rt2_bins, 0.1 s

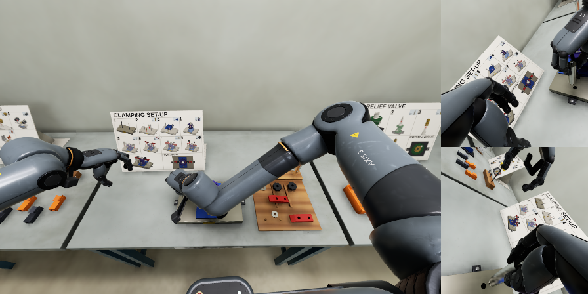R 437 125 136, 20 1 -98, 68 72 15, 13, tips 17 32 123, 25 61 125, 6 61 124, -13 42 56. L 459 321 223, 0 0 -100, -85 53 0, 57, tips 17 -10 124, 27 -84 125, 6 -84 125, -13 -40 67. Base. Head -4 47. Camera 130 -5 688, 68 -4 -73, -6 -100 0

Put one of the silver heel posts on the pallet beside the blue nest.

0 128 128 128 128 128 128 255 128 128 128 128 128 128 128 128 128 128 128 128 128 128 128 128 128 128 103 128 128 128 128 128 128 128 128 128 128 128 128 128 128 128 128 128
